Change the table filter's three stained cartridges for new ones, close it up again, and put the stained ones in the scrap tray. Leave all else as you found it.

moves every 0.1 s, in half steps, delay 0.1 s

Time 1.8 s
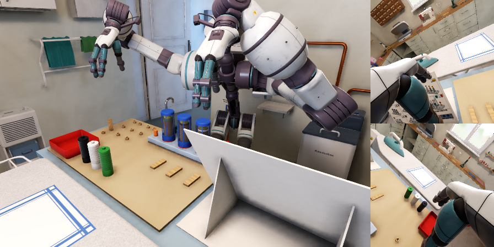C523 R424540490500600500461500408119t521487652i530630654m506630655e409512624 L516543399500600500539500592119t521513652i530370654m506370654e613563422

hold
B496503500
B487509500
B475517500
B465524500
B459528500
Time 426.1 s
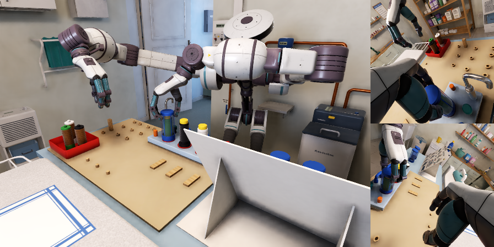C523 R419564462500600500563500422055t521521653i530596655m506595655e421535586 L481583472500600500597500523047t527477653i529408654m505412654e617533444

L499500502500520500500t493471493i501519496m501506498
hold
Lt490472493
hold
L500500500500506500500
L500500500500516500500t489472493e503506499
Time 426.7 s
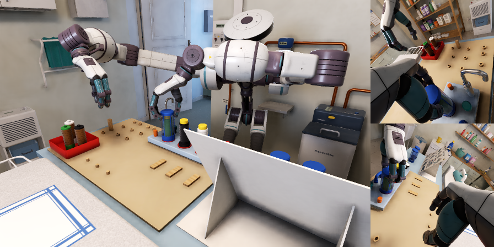C523 R419564462500600500563500422055t521521653i530596655m506595655e421535586 L481583472500600500599500514046t528477653i530408654m505412654e617536443

L498500499500526500500e502516496
L498500499500530500500e500522496
L498502499502530501500t487472493m501507498
L498502499502522501500
Lt485472492m502507498
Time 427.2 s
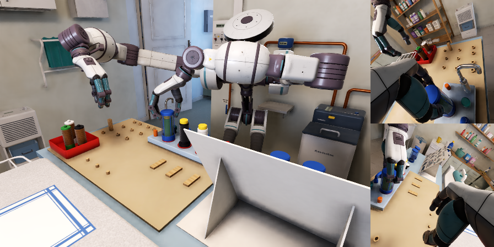C523 R419564462500600500563500422055t521521653i530596655m506595655e421535586 L481583472500600500600500496046t529476653i530409654m505412654e617539442

hold
Lt483473492
L499502497500508500500
L499502497500516500500
L499502497500526500500
L498502499500530500500
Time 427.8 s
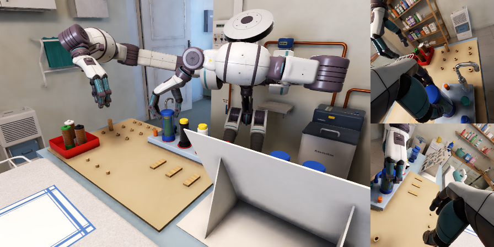C523 R419564462500600500563500422055t521521653i530596655m506595655e421535586 L481583472500600500600500491046t529476653i529409654m505412654e617541442

L498502499500528500500
L498502499500522500500
hold
hold
L499502502501492498500e499486502
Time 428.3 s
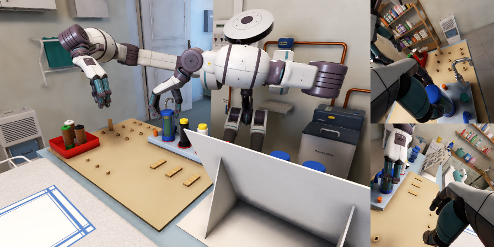C523 R419564462500600500563500422055t521521653i530596655m506595655e421535586 L481583472499600500597501478046t530476653i529408654m505412654e616545442

L499502502500480500500t493480496i501515498m501505499e507474503
L499502502500488500500t496493499i500505499m501502499
L498502499500500500500t503500500i499499500m500501500
L498502499t503500500m499500500
Li500499500m500499500
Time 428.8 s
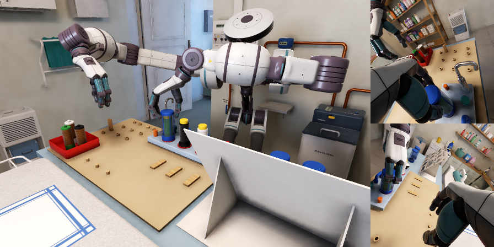C523 R419564462500600500563500422055t521521653i530596655m506595655e421535586 L481583472500600500599500489048t527478653i529408654m505411654e617541442

Lt501500500i500498500
Lt501502500i500496500m500496500
Lt498505500i500493500m500490500
Lt495507500i500493500m501489500
Lt494504500i501497500m501493500
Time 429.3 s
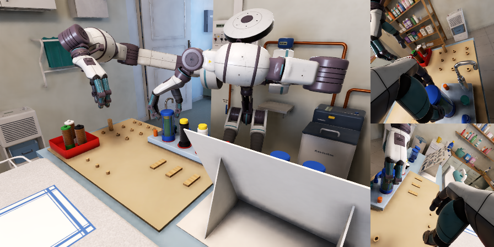C523 R419564462500600500563500422055t521521653i530596655m506595655e421535586 L481584472500600500599500488056t529481654i529403654m505406654e617541442

Lt495501500
hold
Lt498499500
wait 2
L500494500
L500484500
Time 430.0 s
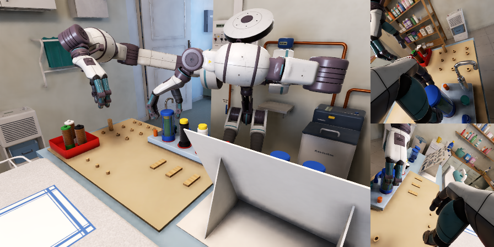C523 R419564462500600500563500422055t521521653i530596655m506595655e421535586 L481584472500600500599500488065t522485654i530400655m506400654e617541442

L502474501
L502466501
L502460501
L502456501
L504460495e502474505
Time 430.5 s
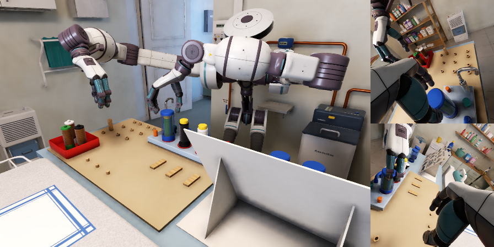C523 R419564462500600500563500422055t521521653i530596655m506595655e421535586 L481576472500600500599500488065t522485654i530400655m506400654e617538443

L511470489500496500500t500502500i500498500m500498500
L526480479500490500500t500505500i500495500m500495500
L541490465500486500500
L556498454500482500500
L564502451500480500500e571494497
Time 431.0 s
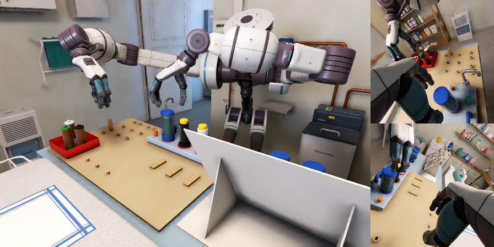C523 R419564462500600500563499422055t521521653i530596655m506595655e421535586 L486569467500600500600500494072t522488654i530396655m506396654e623534443

L563504448500480500500e570496499
L560506450501480498500e563500500
L562504450501480498500e566502502
L565502449500480500500e569498505
L565504449498480499500e567500506
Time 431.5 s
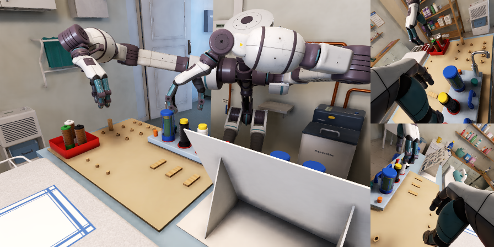C523 R419564462500600500563500422055t521521653i530596655m506595655e421535586 L504570453500600501599500513074t522489654i530395655m506395654e642534442

L563502448498480499500e560500508
L560502450501480498500e557502509
L559502449501480498500e554502510
L561502448501482498500e555500513
L563498448500480500500
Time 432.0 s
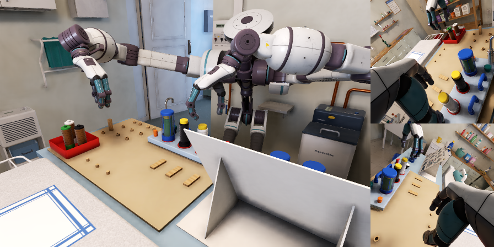C523 R419565462500600500563500422055t521521653i530596655m506595655e421535586 L521571439500600500595500532074t522489654i530395655m506395654e659534445

L563502448498480499500
L559502449498480499500
L560508450500480500500
L561510452501480498500e548504516
L562508450499480497500e545500517
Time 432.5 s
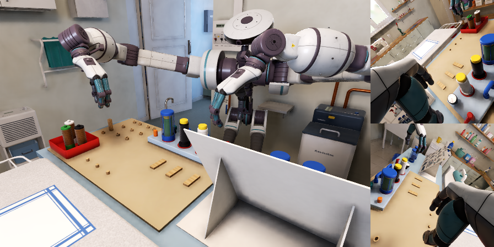C523 R419564462500600500563500422055t521521653i530596655m506595655e421535586 L538571425499600500587500550074t522489654i530395655m506395654e674537448

L560504450498480499500e543506516
L560506450500480500500e541506517
L561504448500480500500
L562500446500480500500
L560498450498480499500
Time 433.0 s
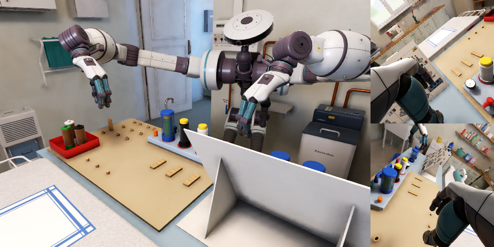C523 R419565462500600500563500422055t521521653i530596655m506595655e421536586 L555573411499600501576500565074t522489654i530395655m506395654e686538453

L553506457499482497500e527500514
L543514466499484497500
L527518477500490500500
L517524485500494500500
L508524490
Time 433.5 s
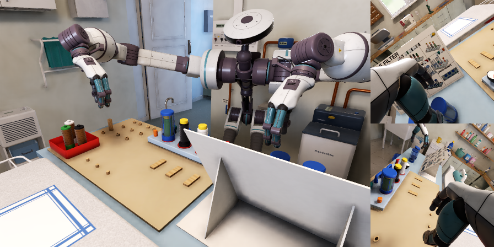C523 R419564462500600500563500422055t521521653i530596655m506595655e421535586 L567575400500600500565500576074t522489654i530395655m506395654e693540456

L504528495
L503532497
L503536499
L502536501
L500534500e504506502
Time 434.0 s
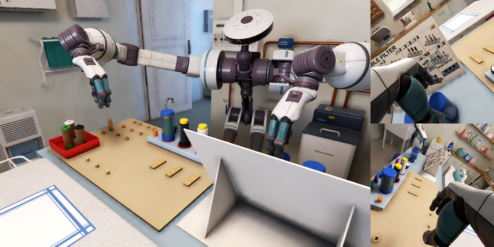C523 R419564462500600500563500422055t521521653i530596655m506595655e421535586 L569584399500600500564500577074t522489654i530395655m506395654e694544456

L502534501
L504532500
L503528499
L501518498
L500510500
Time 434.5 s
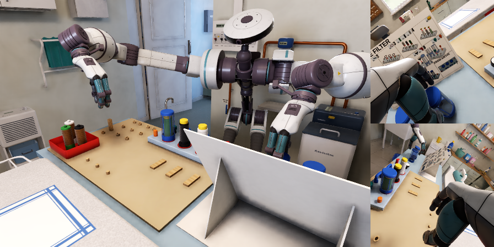C523 R419564462500600500563500422055t521521653i530596655m506595655e421535586 L570592399500600500564500577074t522489654i530395655m506395654e695547457

hold
hold
hold
L499500502
L501502503t500498500i500502500m500502500
Lt500495500i500505500m500505500
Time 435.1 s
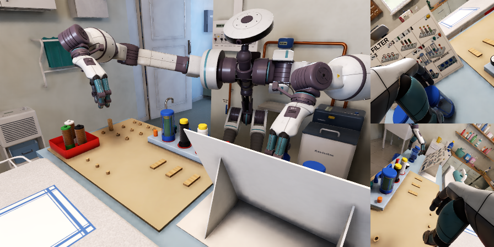C523 R419564462500600500563500422055t521521653i530596655m506595655e421535586 L570594399500600500564500577074t522489654i530395655m506395654e695547457

Li500505500
Lt500496500i500505500m500505500
Lt500497500i500505500m500505500
Lt500496500i500505500m500505500
Li500505500m500505500
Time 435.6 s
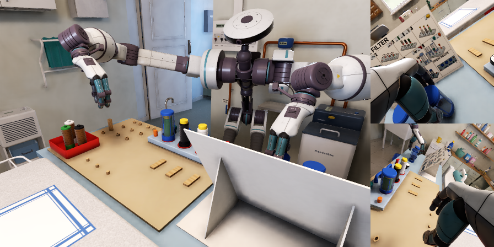C523 R419564462500600500563500422055t521521653i530596655m506595655e421535586 L570594399500600500564500577060t522483654i530403655m506402654e696548457

Lt499496500i500505500m500505500
Lt499496500i500505500m500505500
Lt500496500i500501500m500504500
Lt500501500i500499500m500505500
Lt500495499i500503500m500501500
Lt501485498i500510499m500503499
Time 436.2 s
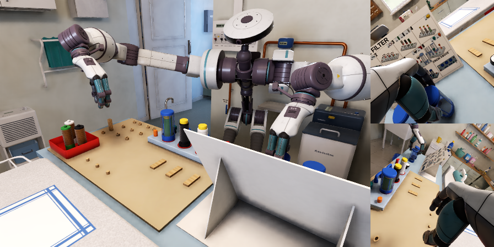C523 R419564462500600500563500422055t521521653i530596655m506595655e421535586 L570594399500600500564500577052t521480654i530407655m506409655e696548457

Lt502476495i500515497m500505498
Lt502476496i499515497m500507498
Lt501475495i499517496m500509498
Lt501476495
L500498500m501509498
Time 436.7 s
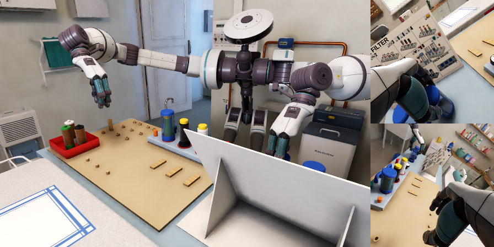C523 R419564462500600500563500422055t521521653i530596655m506595655e421535586 L570594399500600500564500577048t521477653i530409655m505410654e696548457

L500494500
L500486500
L500474500
L500462500
Re500502500 L500452500e496478500
